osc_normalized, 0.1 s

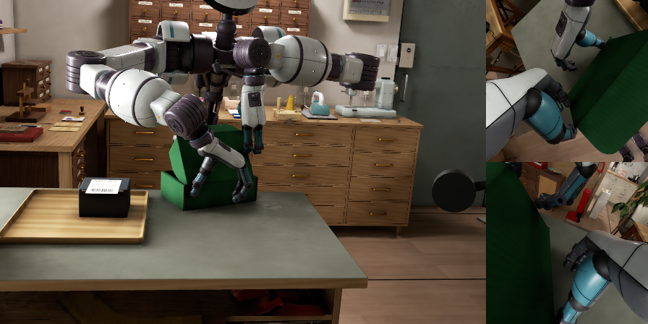R 780 -148 913, -21 0 -98, 18 98 -4, 91, tips 13 -20 148, 30 91 155, 6 92 155. L 662 -52 1032, -55 14 -82, -83 -1 55, 40, tips 21 -28 153, 30 -88 155, 6 -89 155. Base. Camera 2173 -510 1361, -93 27 -24, 27 96 6

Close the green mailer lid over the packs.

[0.000, 0.000, 0.000, 0.000, 0.000, 0.000, -0.31, -0.001, 0.013, 0.009, 0.000, 0.000, 0.000, 0.000, 0.000, 0.000, 0.000, 0.000, 0.000, 0.000, 0.000, 0.000, 0.32, 0.000, 0.000, 0.000, 0.000, 0.000, 0.000, 0.000, 0.000, 0.000, 0.000, 0.000, 0.000]
